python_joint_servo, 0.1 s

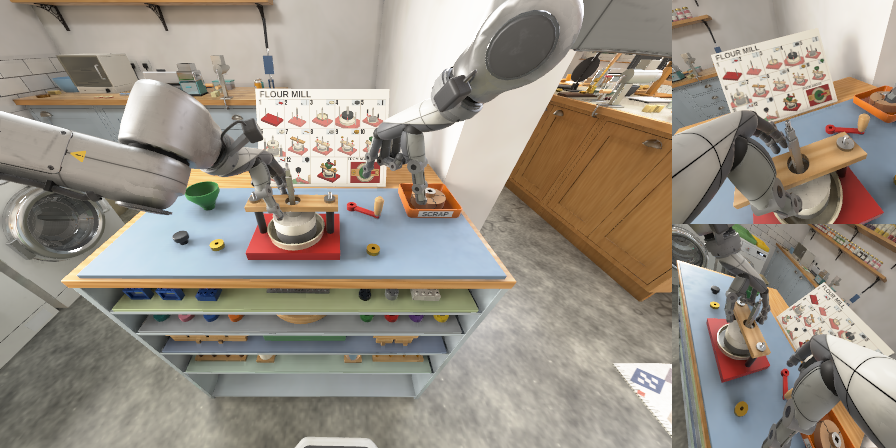R joints 111 72 -79 114 -77 62 -148, 497 -90 184, 0 0 -100, 79 62 0, 73, tips 9 -10 133, 16 112 134, 7 47 80, -11 44 71. L joints 125 78 -114 143 60 -47 116, 534 118 123, 4 -37 -93, -100 -5 -2, 69, tips 12 -8 134, 26 -93 136, 7 -94 136, -11 -45 68. Torso joints 553. Camera 140 1 382, 77 1 -63, 2 -100 0
right.servo_j([1.943, 1.260, -1.378, 1.987, -1.347, 1.084, -2.589])
right.gripper.move(0.073)
right.move_thumb(0.009, -0.010, 0.133)
right.move_index(0.016, 0.112, 0.134)
right.move_middle(0.007, 0.047, 0.080)
right.move_ring(-0.011, 0.044, 0.071)
left.servo_j([2.181, 1.362, -1.996, 2.503, 1.047, -0.820, 2.024])
left.gripper.move(0.069)
left.move_thumb(0.012, -0.008, 0.134)
left.move_index(0.026, -0.093, 0.136)
left.move_middle(0.007, -0.094, 0.136)
left.move_ring(-0.011, -0.045, 0.068)
torso.move(0.553)

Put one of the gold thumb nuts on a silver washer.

right.move_middle(0.007, 0.047, 0.079)
right.move_ring(-0.011, 0.044, 0.070)
left.move_middle(0.007, -0.094, 0.135)
left.move_ring(-0.011, -0.043, 0.071)
